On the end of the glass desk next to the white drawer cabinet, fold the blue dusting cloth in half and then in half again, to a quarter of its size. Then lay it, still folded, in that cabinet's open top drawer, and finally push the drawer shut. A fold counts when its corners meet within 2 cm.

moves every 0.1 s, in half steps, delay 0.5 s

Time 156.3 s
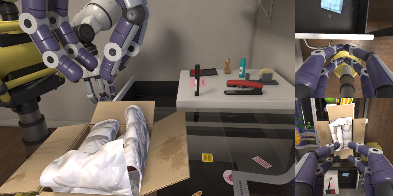C523 R479518338500600500402500518028t530473735i529527734m471527734r471473735e368475335 L442607497517599498482501402000t529511734i529489735m471490734r471513734e483469587

L580502485498500485500t500477489i500532483m500531483r500468484e501502504
L584502484496500484500e501504504
L587502483496500484500e503502505
L583502484496500484500m500531484e503504499
L584504484496500484500e503504499
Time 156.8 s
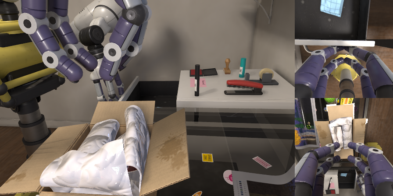C523 R479518338500600500402500518028t530473735i529527734m471527734r471473735e368475335 L455608494520598497482500402000t529511734i529490734m471491734r471512734e485472591

L584504486496500484500t500478490i500533484
L584502486496500484500
L582502486496500484500i500533483e504508495
L580504485496500484500e504506493
L576502486496500484500e506508495
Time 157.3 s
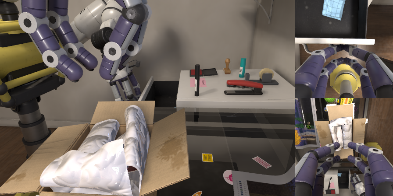C523 R479518338500600500402500518028t530473735i529527734m471527734r471473735e368475335 L480609490532595495482501402000t529509733i529490733m471491733r471510733e486474593

L564502488498500487500e506508495
L549502492497500491500e503506497
L533500494498500493500e503504499
L522500496e503504499
L509502499499500497500t500483491i500525487m500524488r500477488
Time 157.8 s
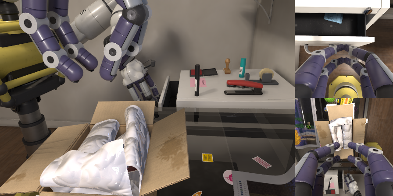C523 R479518338500600500402500518028t530473735i529527734m471527734r471473735e368475335 L501610486542590493482501402000t529509734i529490734m471491733r471510733e487476592

Lt500489495i500517492m500515493r500485493
L500500500t500495497i500508496m500507497r500494497
Lt500500499i500501499m500500499r500500499
Lr500500499
L504500499t500499499i500501499m500500499
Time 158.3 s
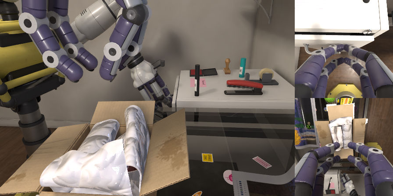C523 R479518338500600500402500518028t530473735i529527734m471527734r471473735e368475335 L514610484548587492482501402000t529509734i529490734m471491733r471510733e488478591

L509500499r500499500
L511500497t500495498i500507497m500507498r500493498
L511500497t500486494i500520491m500519492r500481492
L511500497t500478490i500531484m500531485r500470485e505510506
L511500499t500478489i500532483m500530484r500470484e509520511
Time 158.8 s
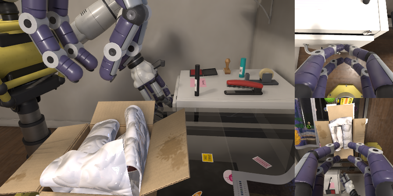C523 R479518338500600500402500518028t530473735i529527734m471527734r471473735e368475335 L514610483549587491482500402000t529512734i529489734m471490733r471513733e489478592

L511500499r500470485e513526512
L511500497i500532484m500530485e512524514
L511500497501502498500t500478490e507516504
L511500497t500481491i500528486m500526487r500473487
L514500496m500527486
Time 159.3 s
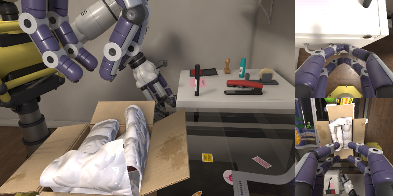C523 R479518338500600500402500518028t530473735i529527734m471527734r471473735e368475335 L517610483549587491482500402000t529509733i529490733m471492733r471511733e489479592

L500500500t500478489i500532483m500530484r500470484
hold
hold
Lr500469484
hold
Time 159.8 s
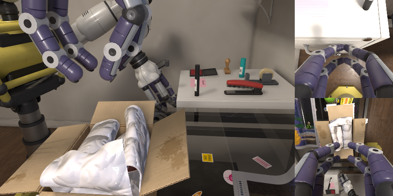C523 R479518338500600500402500518028t530473735i529527734m471527734r471473735e368475335 L519610483549587492481501402000t529509733i529490733m471492733r471511733e491484594

hold
L494498500t500482491i500527486m500525487r500474487
L485494502t500502497i500505495m500503495r500495495
L469490505t500522500i500477501m500475501r500523501
L453484509t500531501i500465502m500465502r500530502
L440472513499500502500t500529502i500468503m500468503r500531503e486474506
L435460513502500507500t500514501m500484501r500516501e481466509
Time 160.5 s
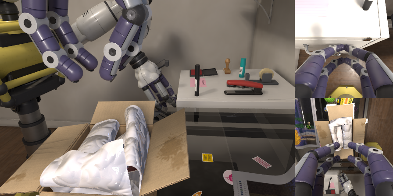C523 R479518338500600500402500518028t530473735i529527734m471527734r471473735e368475335 L519610483550586491481501402000t529509733i529490733m471492733r471511733e491484594

L438448512505498518500i500495500m500495500r500506500e481468521
L442438511508498530500i500499500r500501500e484476533
L449434509506500533500t500499500i500501500m500501500e485484535
L456434507506500533500m500501500r500499500e489490528
L463444505506500529500e494496519
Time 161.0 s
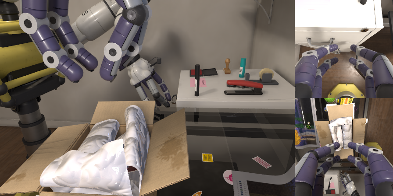C523 R479518338500600500402500518028t530473735i529527734m471527734r471473735e368475335 L507604485549586490481500402059t529543734i529458735m471458734r471541734e489479597

L472454504506498523500t500499500i500501500m500501500e496496511
L480472502504498516500r500499500e499500504
L489484501503500511500e499500502
L496492501e501500498
hold
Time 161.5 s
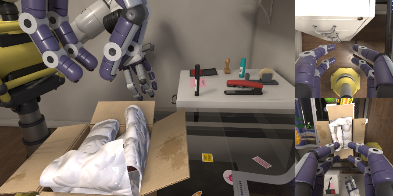C523 R479518338500600500402500518028t530473735i529527734m471527734r471473735e368475335 L491588488527596494481499402062t529544734i529456735m471456734r471544734e485474605

hold
hold
hold
hold
hold
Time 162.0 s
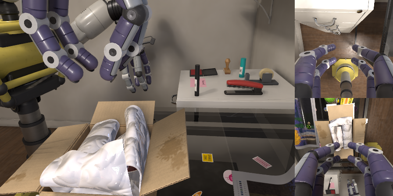C523 R479518338500600500402500518028t530473735i529527734m471527734r471473735e368475335 L487582489517599496481499402060t529543734i529457735m471457734r471543734e484474606

hold
hold
hold
hold
hold
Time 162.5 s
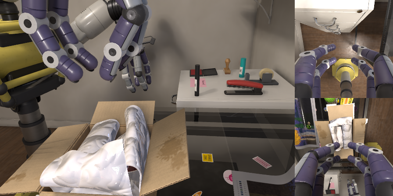C523 R479518338500600500402500518028t530473735i529527734m471527734r471473735e368475335 L487582489517599496481500402060t529543734i529457735m471457734r471543734e484474606

hold
hold
hold
hold
hold
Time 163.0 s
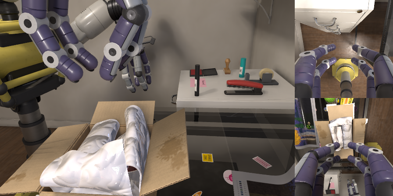C523 R479518338500600500402500518028t530473735i529527734m471527734r471473735e368475335 L487582489517599496481500402060t529543734i529457735m471457734r471543734e484474606

done
